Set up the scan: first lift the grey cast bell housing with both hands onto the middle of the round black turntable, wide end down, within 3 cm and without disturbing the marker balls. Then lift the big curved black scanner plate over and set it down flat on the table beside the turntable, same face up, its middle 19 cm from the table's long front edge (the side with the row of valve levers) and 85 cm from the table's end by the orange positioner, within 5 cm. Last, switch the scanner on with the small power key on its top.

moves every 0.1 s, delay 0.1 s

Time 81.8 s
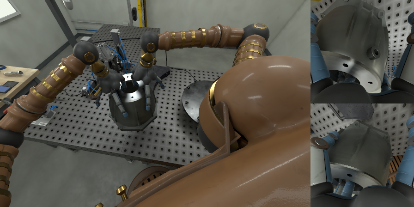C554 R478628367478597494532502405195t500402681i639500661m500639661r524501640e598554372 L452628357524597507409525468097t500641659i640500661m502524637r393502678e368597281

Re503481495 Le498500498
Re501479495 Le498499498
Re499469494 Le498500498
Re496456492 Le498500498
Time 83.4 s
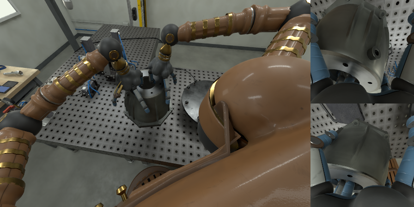C554 R502625373478597489545500411195t500399677i639500661m500639661r522501642e614533355 L478624360522597512414525456097t500641659i640500661m502524637r394502678e381593293

R554485511496489503500t500523506e533519470 L551487506501492496500e534495522
R553487510495489503500t500528504e528518473 L550489505502491496500e535497520
R551488509495489503500t500532502e524517475 L549490505502491496500e536496518
R551488508496488502500e520516477 L549489505502491496500e538495517
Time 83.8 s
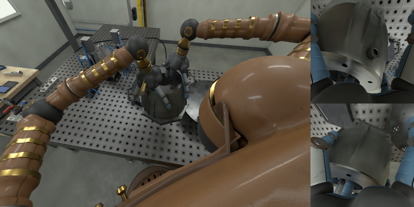C554 R524623379479597486556500417195t500401680i639500661m500639661r521501643e628538341 L501623363521597515420526445097t500641659i640500661m503524637r397502679e397590304

R551488509496488502500e517515480 L549489505502491496500e540494516
R550489509495488502500e513514483 L550490505502492496500i499500500r504499501e542494513
R550489510495488502500e510512487 L550491506502492496500i497500502r505499501e543495511
R550490510495488502500e508511489 L551490505502491496500e544494509
